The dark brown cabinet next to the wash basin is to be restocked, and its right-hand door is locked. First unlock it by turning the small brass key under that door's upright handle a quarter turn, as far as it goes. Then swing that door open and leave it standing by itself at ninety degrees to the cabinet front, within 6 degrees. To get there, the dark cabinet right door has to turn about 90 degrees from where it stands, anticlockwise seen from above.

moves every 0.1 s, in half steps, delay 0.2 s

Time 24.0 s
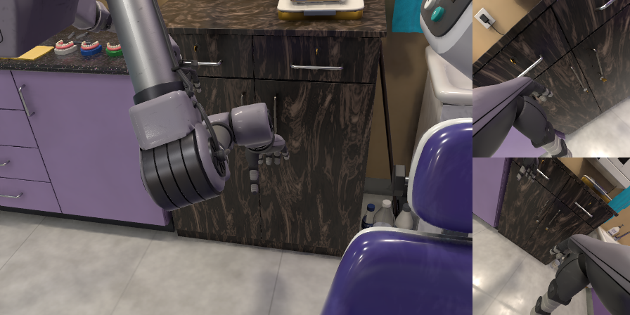C534 R505658472500600500524500597096t515488623i526605624m505606625r484606622l460602603e479583375 L455656576500600500476500403096t515512623i526395624m505394625r484394622l460398603e396556514

hold
L500502500
L496506501500498500500
L489516500500496500500
L480526500499494499500
L470538499500492497500
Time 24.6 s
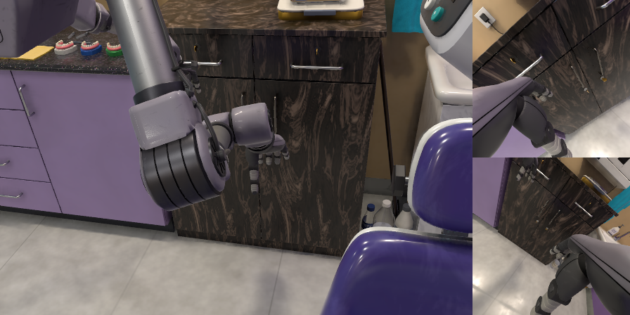C534 R505658472500600500524500597096t515488623i526605624m505606625r484606622l460602603e479583375 L455658576500600500477500403096t515512623i526395624m505394625r484394622l460398603e396559513

L458548498500490497500
L448554494500490500500e468568464
L435562490500488500500e461580448
L425564480500486500500e456582439
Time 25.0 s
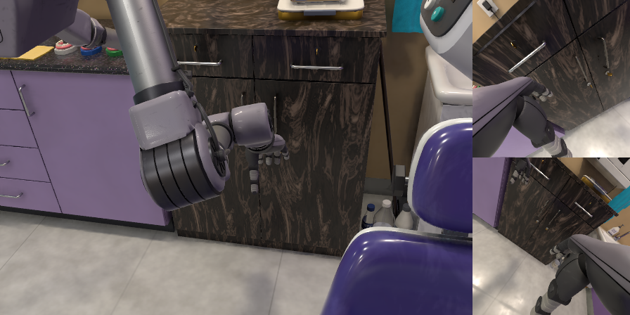C534 R505658472500600500524500597096t515488623i526605624m505606625r484606622l460602603e479583375 L446667575501600499483500401096t515512623i526395624m505394625r484394622l460398603e390570508

L410566472501484501500
L399564464503486503500
L392558454503488506500
L389548446504488507500
